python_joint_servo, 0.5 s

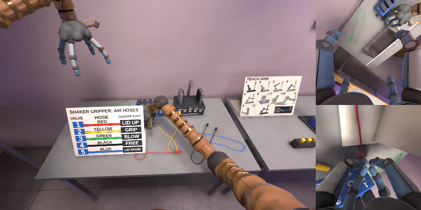R joints 19 36 -55 91 45 -74 -11, 742 119 49, 26 57 -78, 49 62 61, 11, tips 0 -16 179, 15 0 179, 0 15 178, -16 0 178. L joints 46 106 -78 76 -77 105 -57, 765 337 476, 0 0 -100, 0 -100 0, 195, tips 0 110 179, 110 0 179, 0 -110 179, -110 0 179. Torso joints 333. Base. Camera 120 -1 781, 72 -3 -70, -4 -100 0
right.servo_j([0.325, 0.623, -0.965, 1.593, 0.792, -1.296, -0.196])
right.gripper.move(0.011)
right.move_thumb(0.000, -0.016, 0.179)
right.move_index(0.015, 0.000, 0.179)
right.move_middle(0.000, 0.015, 0.178)
right.move_ring(-0.016, 0.000, 0.178)
left.servo_j([0.802, 1.858, -1.361, 1.324, -1.338, 1.835, -0.987])
left.gripper.move(0.195)
left.move_thumb(0.000, 0.110, 0.179)
left.move_index(0.110, 0.000, 0.179)
left.move_middle(0.000, -0.110, 0.179)
left.move_ring(-0.110, 0.000, 0.179)
torso.move(0.333)
base.move(0.000, 0.000, 0.000)

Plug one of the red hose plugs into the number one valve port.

right.servo_j([0.238, 0.714, -0.956, 1.450, 0.929, -1.367, -0.267])
right.gripper.move(0.012)
right.move_index(0.016, 0.000, 0.178)
right.move_middle(0.000, 0.016, 0.178)
left.servo_j([0.802, 1.858, -1.361, 1.325, -1.337, 1.835, -0.986])
